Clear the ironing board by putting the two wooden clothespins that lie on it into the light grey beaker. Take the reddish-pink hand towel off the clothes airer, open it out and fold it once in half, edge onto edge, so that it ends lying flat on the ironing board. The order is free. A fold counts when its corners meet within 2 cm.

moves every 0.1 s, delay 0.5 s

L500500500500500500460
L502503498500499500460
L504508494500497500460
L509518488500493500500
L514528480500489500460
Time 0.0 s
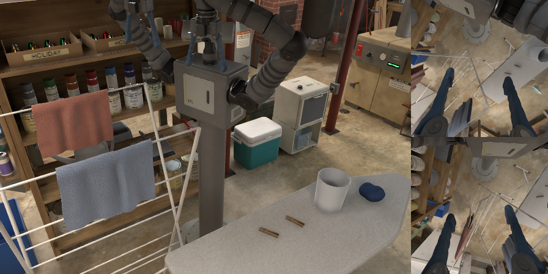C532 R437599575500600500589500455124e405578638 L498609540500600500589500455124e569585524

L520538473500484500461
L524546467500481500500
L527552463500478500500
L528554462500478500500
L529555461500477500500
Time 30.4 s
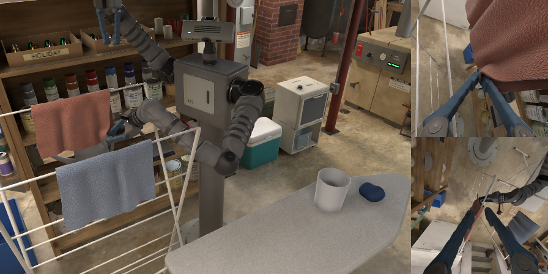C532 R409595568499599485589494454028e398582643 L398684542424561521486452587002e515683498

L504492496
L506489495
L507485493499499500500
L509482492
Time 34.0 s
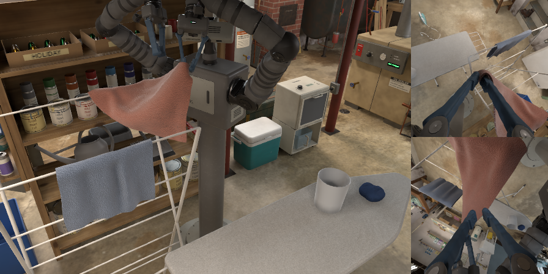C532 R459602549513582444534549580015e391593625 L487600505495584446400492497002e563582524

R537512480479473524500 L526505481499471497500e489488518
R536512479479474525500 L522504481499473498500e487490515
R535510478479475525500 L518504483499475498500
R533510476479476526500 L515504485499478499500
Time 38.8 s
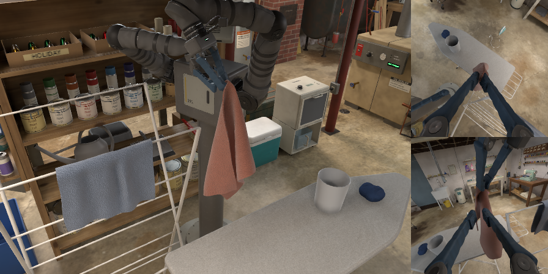C532 R509615508534519408406500466015e409597598 L512605486549582471450499414002e553572539

hold
hold
hold
hold
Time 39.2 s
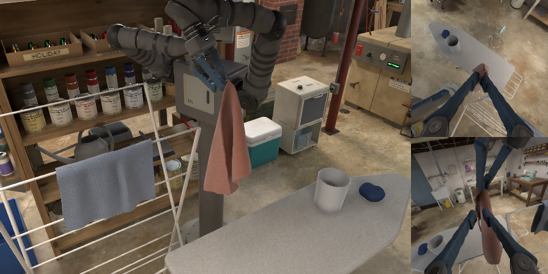C532 R509615508534519408406500466015e409597598 L512605486549582471450499414002e553572539

hold
hold
hold
hold
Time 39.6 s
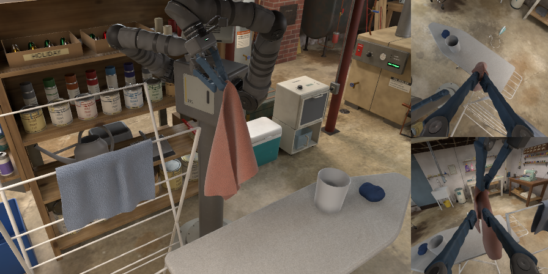C532 R509615508534519408406500466015e409597598 L512605486549582471450499414002e553572539

hold
hold
hold
hold
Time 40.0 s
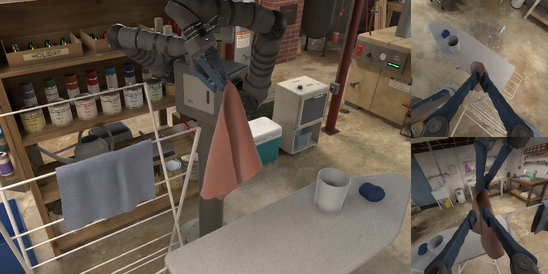C532 R509615508534519408406500466015e409597598 L512605486549582471450499414002e553572539

hold
hold
hold
hold
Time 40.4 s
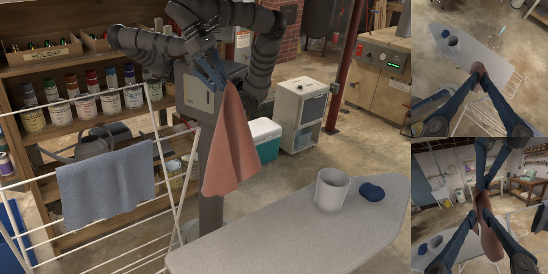C532 R509615508534519408406500466015e409597598 L512605486549582471450499414002e553572539

hold
hold
hold
hold
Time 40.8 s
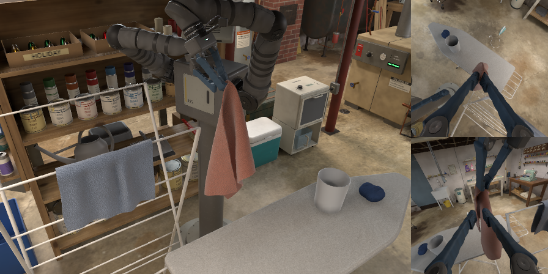C532 R509615508534519408406500466015e409597598 L512605486549582471450499414002e553572539

hold
hold
hold
hold
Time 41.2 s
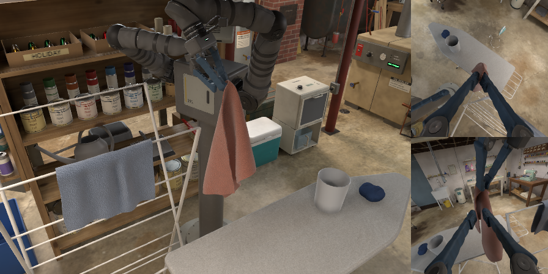C532 R509615508534519408406500466015e409597598 L512605486549582471450499414002e553572539

hold
hold
hold
hold
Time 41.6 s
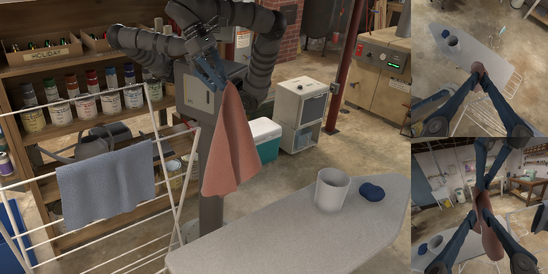C532 R509615508534519408406500466015e409597598 L512605486549582471450499414002e553572539

hold
hold
hold
hold
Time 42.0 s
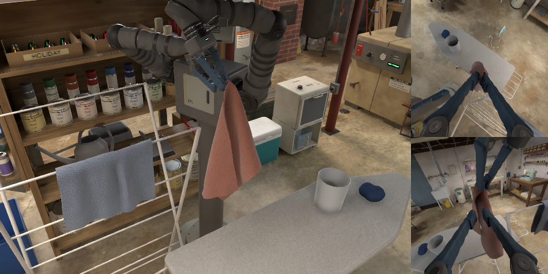C532 R509615508534519408406500466015e409597598 L512605486549582471450499414002e553572539

hold
hold
hold
hold
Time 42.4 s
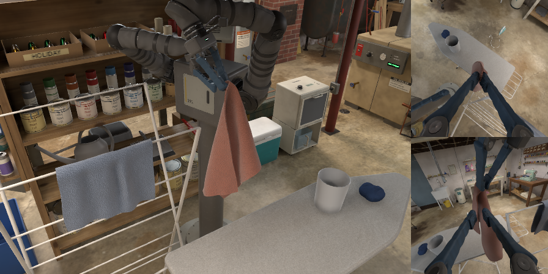C532 R509615508534519408406500466015e409597598 L512605486549582471450499414002e553572539

hold
hold
hold
hold
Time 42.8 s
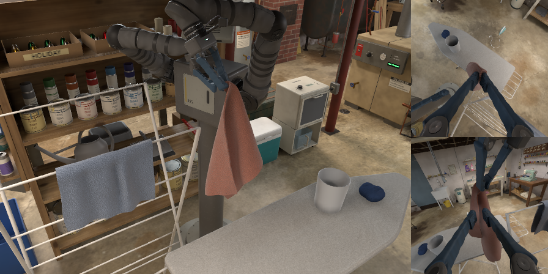C532 R509615508534519408406500466015e409597598 L512605486549582471450499414002e553572539

hold
hold
hold
hold
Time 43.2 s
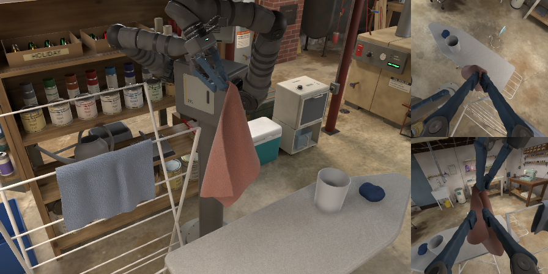C532 R509615508534519408406500466015e409597598 L512605486549582471450499414002e553572539

hold
hold
hold
hold
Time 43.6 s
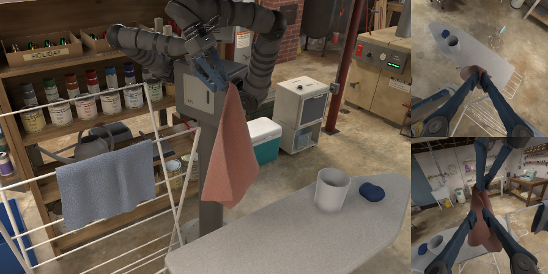C532 R509615508534519408406500466015e409597598 L512605486549582471450499414002e553572539

hold
hold
hold
hold
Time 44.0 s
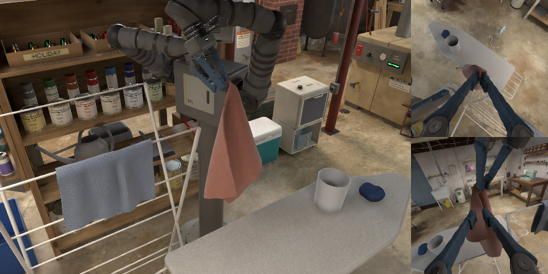C532 R509615508534519408406500466015e409597598 L512605486549582471450499414002e553572539

hold
hold
hold
hold
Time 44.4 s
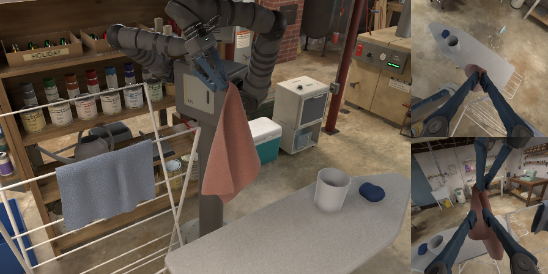C532 R509615508534519408406500466015e409597598 L512605486549582471450499414002e553572539

hold
hold
hold
hold
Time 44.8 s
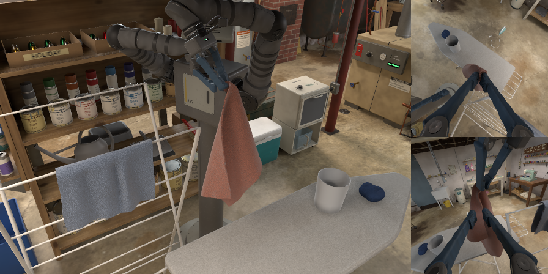C532 R509615508534519408406500466015e409597598 L512605486549582471450499414002e553572539

hold
hold
hold
hold
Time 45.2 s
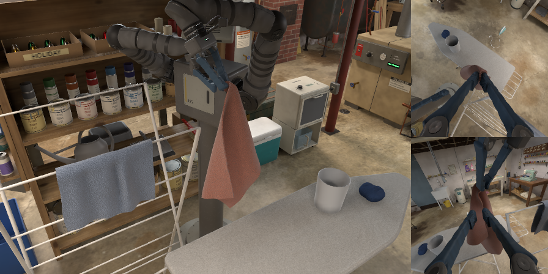C532 R509615508534519408406500466015e409597598 L512605486549582471450499414002e553572539

hold
hold
hold
hold
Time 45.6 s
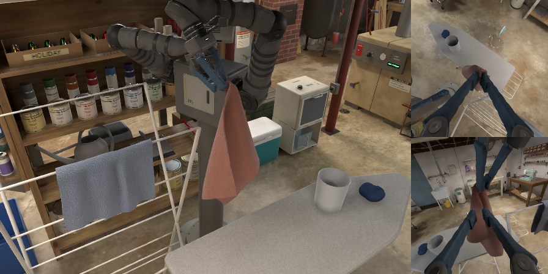C532 R509615508534519408406500466015e409597598 L512605486549582471450499414002e553572539

hold
hold
hold
hold
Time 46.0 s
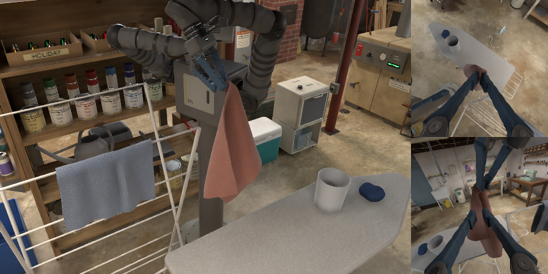C532 R509615508534519408406500466015e409597598 L512605486549582471450499414002e553572539

hold
hold
hold
hold
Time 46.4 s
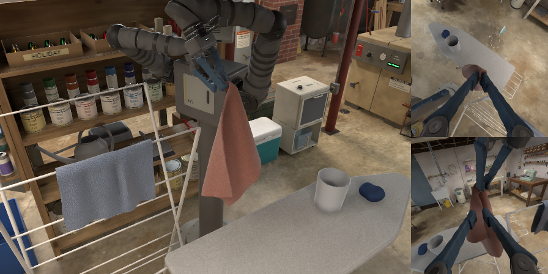C532 R509615508534519408406500466015e409597598 L512605486549582471450499414002e553572539

hold
hold
hold
hold
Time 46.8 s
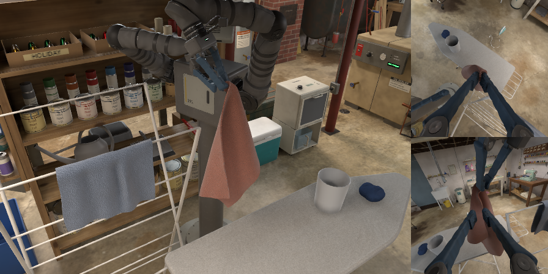C532 R509615508534519408406500466015e409597598 L512605486549582471450499414002e553572539

hold
hold
hold
hold
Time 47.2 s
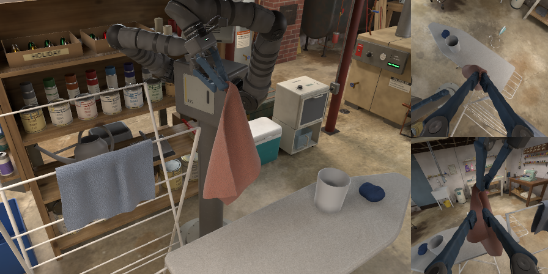C532 R509615508534519408406500466015e409597598 L512605486549582471450499414002e553572539

hold
hold
hold
hold
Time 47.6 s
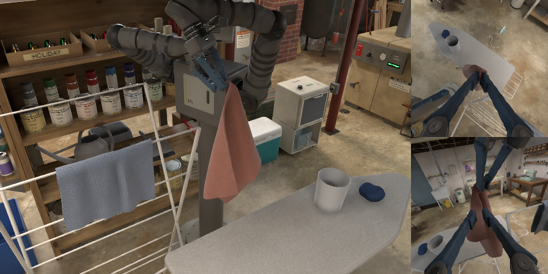C532 R509615508534519408406500466015e409597598 L512605486549582471450499414002e553572539

hold
hold
hold
hold
